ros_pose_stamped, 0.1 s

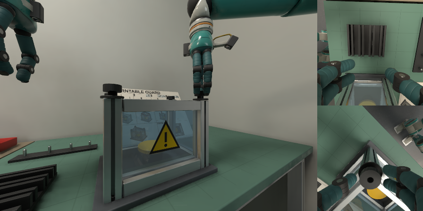R 429 -222 215, 0 0 -100, -82 57 0, 38, tips 0 -28 145, 12 27 147, -12 27 147. L 448 172 238, 0 0 -100, 99 13 0, 43, tips 0 31 145, 12 -30 146, -12 -30 146. Base. Head -17 0. Camera 187 -27 174, 96 -30 0, -30 -96 0
right_pose: {position: {x: 0.4288, y: -0.2217, z: 0.2149}, orientation: {x: -0.463, y: 0.886, z: -0.002, w: 0.001}}
right_gripper: {position: 0.0379}
right_thumb: {thumb_x: 0.0000, thumb_y: -0.0283, thumb_z: 0.1452}
right_index: {index_x: 0.0115, index_y: 0.0265, index_z: 0.1466}
right_middle: {middle_x: -0.0115, middle_y: 0.0269, middle_z: 0.1467}
left_pose: {position: {x: 0.4476, y: 0.1720, z: 0.2383}, orientation: {x: 0.658, y: 0.753, z: -0.002, w: 0.000}}
left_gripper: {position: 0.0434}
left_thumb: {thumb_x: 0.0000, thumb_y: 0.0306, thumb_z: 0.1453}
left_index: {index_x: 0.0115, index_y: -0.0299, index_z: 0.1461}
left_middle: {middle_x: -0.0115, middle_y: -0.0298, middle_z: 0.1463}
base: {forward: 0.0000, left: 0.0000, turn_left: 0.000}
head: {pan: -0.300, tilt: 0.000}

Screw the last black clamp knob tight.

right_pose: {position: {x: 0.4288, y: -0.2218, z: 0.2140}, orientation: {x: -0.647, y: 0.762, z: 0.000, w: 0.000}}
right_gripper: {position: 0.0382}
right_thumb: {thumb_x: 0.0000, thumb_y: -0.0291, thumb_z: 0.1453}
right_index: {index_x: 0.0115, index_y: 0.0270, index_z: 0.1466}
right_middle: {middle_x: -0.0115, middle_y: 0.0265, middle_z: 0.1466}
left_pose: {position: {x: 0.4477, y: 0.1719, z: 0.2371}, orientation: {x: 0.658, y: 0.753, z: -0.002, w: 0.000}}
left_gripper: {position: 0.0436}
left_thumb: {thumb_x: 0.0000, thumb_y: 0.0313, thumb_z: 0.1451}
left_index: {index_x: 0.0115, index_y: -0.0292, index_z: 0.1460}
left_middle: {middle_x: -0.0115, middle_y: -0.0291, middle_z: 0.1462}
base: {forward: -0.0001, left: 0.0000, turn_left: 0.000}
head: {pan: -0.297, tilt: 0.000}
